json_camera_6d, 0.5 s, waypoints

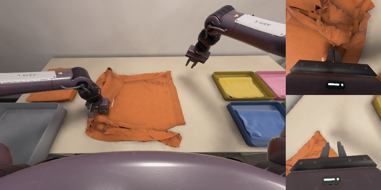R 301 -192 652, 1 33 94, 87 46 -17, 26. L -239 102 629, 1 57 82, -100 1 0, 3. Base. Head 0 55. Camera 592, -1 -57 -82
{"right": {"position": [0.301, -0.192, 0.652], "rotation": [0.495, -0.821, 0.286, 0.869, 0.463, -0.173], "gripper": 0.026}, "left": {"position": [-0.239, 0.102, 0.629], "rotation": [0.005, 0.822, -0.570, -1.000, 0.009, 0.005], "gripper": 0.003}, "base": [0.000, 0.000, 0.000], "head": [-0.001, 0.961]}

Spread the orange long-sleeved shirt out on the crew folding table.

{"right": {"position": [0.301, -0.192, 0.652], "rotation": [0.493, -0.822, 0.285, 0.870, 0.462, -0.173], "gripper": 0.026}, "left": {"position": [-0.240, 0.098, 0.624], "rotation": [0.005, 0.822, -0.570, -1.000, 0.009, 0.004], "gripper": 0.000}, "base": [0.000, 0.000, 0.000], "head": [-0.001, 0.960]}
